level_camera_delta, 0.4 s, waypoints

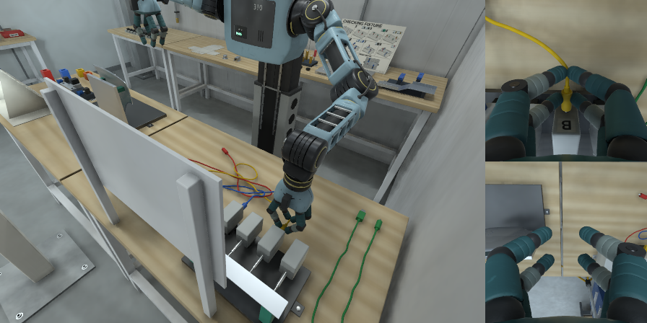R -301 212 896, 0 100 0, 80 0 -60, 29, tips 19 -23 131, 19 22 131, -19 23 131, -19 -23 131. L 122 497 367, -2 100 -2, 80 0 -60, 0, tips 18 8 129, 19 -6 129, -19 -10 131, -19 12 131. Base. Camera 1360, 1 64 77, 100 -2 0

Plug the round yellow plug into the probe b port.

R500500500500500500501i500501500m500500500r500500500 L497500496500500500500t500484492i500523486m500528483r500472484
